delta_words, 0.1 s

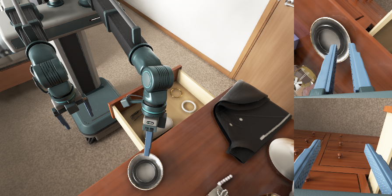R -248 549 323, 0 100 0, 80 0 60, 80. L 6 525 204, -10 90 -43, 17 44 88, 20. Camera 744, 1 79 61, 100 -1 0

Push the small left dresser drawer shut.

R right 0 tipaway 0 L right 3 up 16 away 41 tipnear 8 tipleft 2 close 20
